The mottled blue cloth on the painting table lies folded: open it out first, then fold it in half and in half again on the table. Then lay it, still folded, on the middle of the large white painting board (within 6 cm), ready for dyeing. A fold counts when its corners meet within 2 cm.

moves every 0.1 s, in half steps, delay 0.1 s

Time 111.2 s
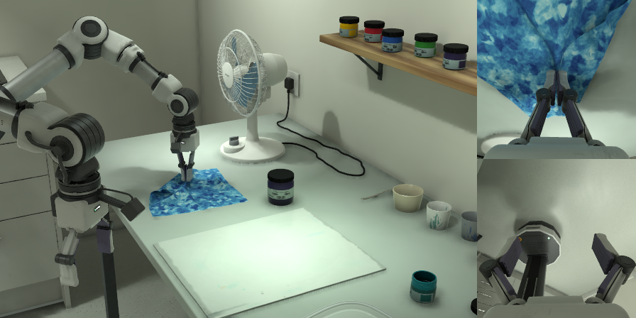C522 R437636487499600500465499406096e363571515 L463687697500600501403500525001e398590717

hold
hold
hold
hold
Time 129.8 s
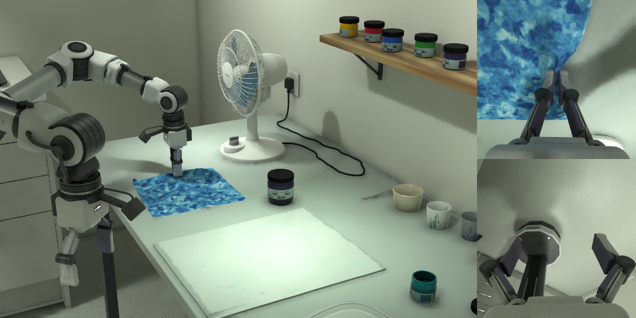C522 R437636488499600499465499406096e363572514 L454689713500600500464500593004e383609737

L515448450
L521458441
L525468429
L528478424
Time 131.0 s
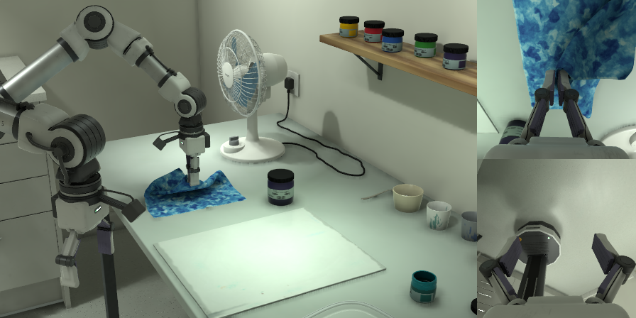C522 R437637487499600500465499406096e363571515 L468680675500600500462500593004e407579694

hold
hold
L500498498
hold
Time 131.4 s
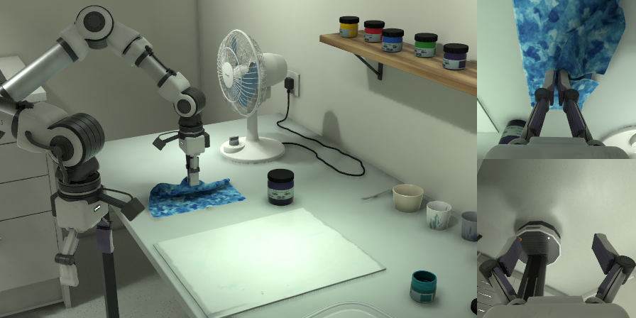C522 R437636487499600500465499406096e363571515 L468680675500600499462501593004e407579694

hold
L498496500
hold
hold
L502510486
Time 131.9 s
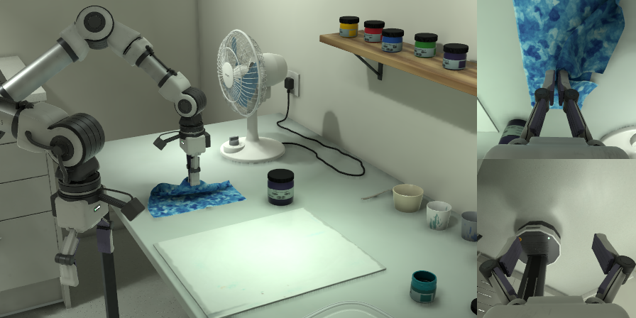C522 R437636487499600500465499406096e363571515 L469680675500600499462500593004e407579694

L509522473
L512528468
L512528468500498498500
L512526468500498498500
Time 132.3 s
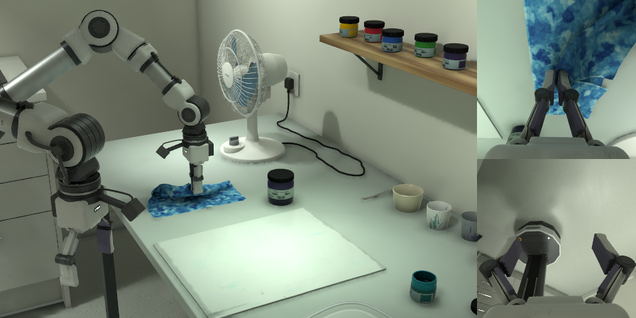C522 R437637487499600500465499406096e363571515 L471685670499600500462500593004e411580687

L509524469
L503514480
hold
hold
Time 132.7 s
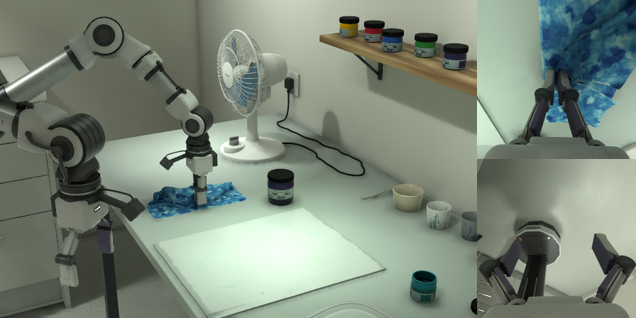C522 R437637487499600500465499406096e363571515 L473690665500600500461500592004e416583680

hold
L498498500
hold
L497494504
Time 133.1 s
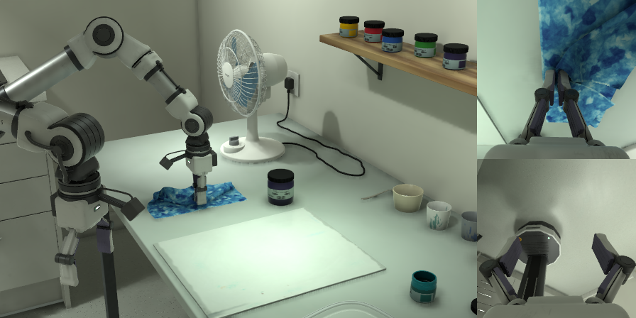C522 R437636487499600500465499406096e363571515 L473690665500600500461500592004e415583680

L494486511
L489484514
L489490514
L492500511
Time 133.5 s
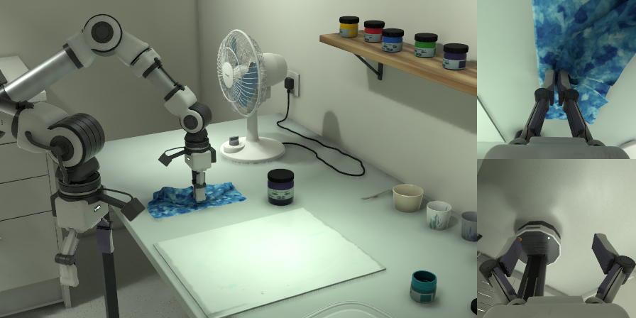C522 R437636487499600500465499406096e363571515 L473688667500600500461500592004e414582682

L494510509
L495510505502500500500
L496504501
hold
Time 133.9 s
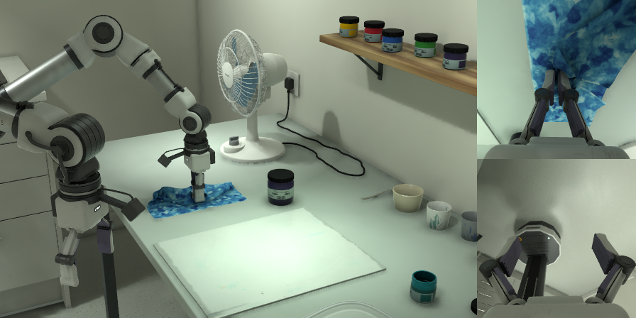C522 R437636487499600500465499406096e363571515 L472690669500600501461499592004e414583684

hold
hold
L494474509
L490452521
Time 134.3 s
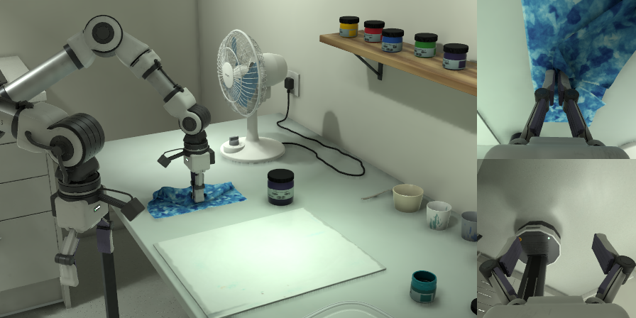C522 R437636487499600500465499406096e363571515 L472690669500600501461499592004e414583684

L484442532
L482446535
L481454541
L480464545
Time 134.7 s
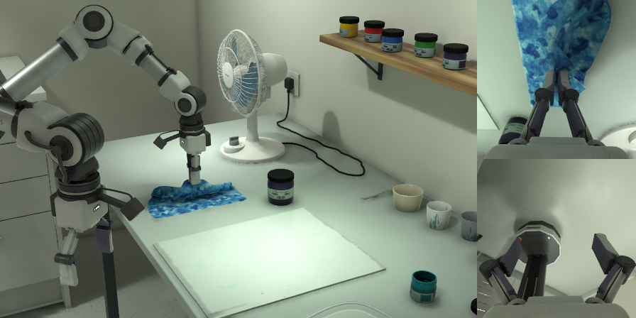C522 R437636487499600500465499406096e363571515 L469678676501600500461500592004e407578693

L478478547
L478492545
L485498528
hold
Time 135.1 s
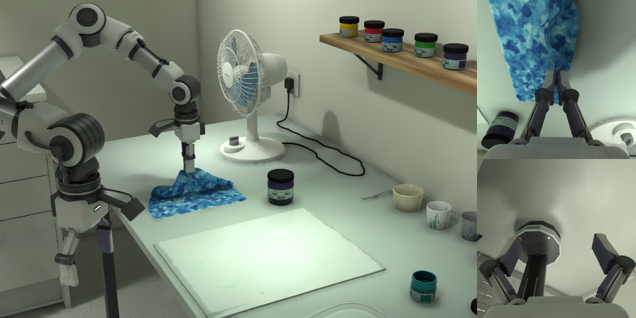C522 R437636487499600500465499406096e363571515 L465675685500600500461500592004e400580705

hold
hold
hold
hold
